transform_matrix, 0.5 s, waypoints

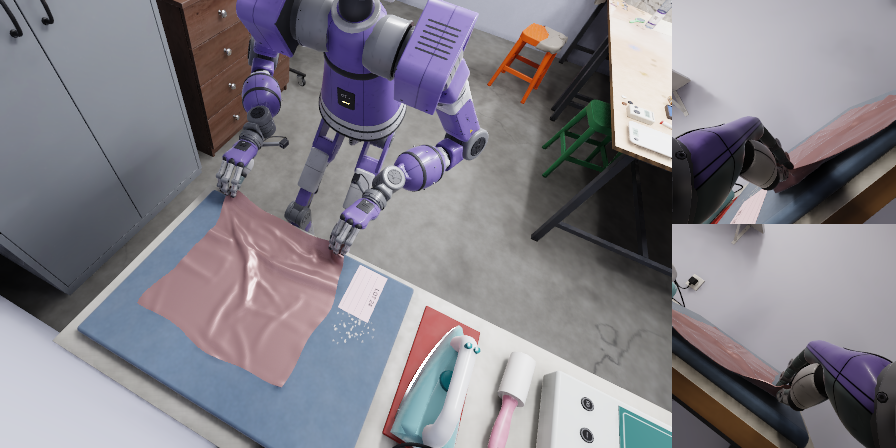R 367 -152 848, 68 10 -73, 72 10 69, 0, tips 15 47 123, 21 59 125, 4 61 125, -13 57 121. L 384 158 857, 69 -10 -72, -71 10 -69, 0, tips 11 -47 121, 21 -52 125, 4 -57 126, -12 -49 122. Camera 809 266 1563, -56 -16 -81, -44 89 13
right matrix: -0.143 0.719 0.681 0.367 0.990 0.104 0.098 -0.152 0.000 0.688 -0.726 0.848; gripper: 0.000; thumb: 0.015 0.047 0.123; index: 0.021 0.059 0.125; middle: 0.004 0.061 0.125; ring: -0.013 0.057 0.121
left matrix: -0.143 -0.714 0.685 0.384 -0.990 0.104 -0.098 0.158 -0.001 -0.692 -0.722 0.857; gripper: 0.000; thumb: 0.011 -0.047 0.121; index: 0.021 -0.052 0.125; middle: 0.004 -0.057 0.126; ring: -0.012 -0.049 0.122

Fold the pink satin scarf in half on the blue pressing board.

right matrix: -0.143 0.718 0.681 0.369 0.990 0.104 0.098 -0.152 0.000 0.688 -0.726 0.854; thumb: 0.016 0.062 0.116; index: 0.020 0.051 0.122; middle: 0.004 0.057 0.123; ring: -0.013 0.054 0.120
left matrix: -0.142 -0.715 0.685 0.384 -0.990 0.103 -0.098 0.158 -0.001 -0.692 -0.722 0.857; thumb: 0.017 -0.059 0.117; index: 0.021 -0.042 0.121; middle: 0.005 -0.050 0.123
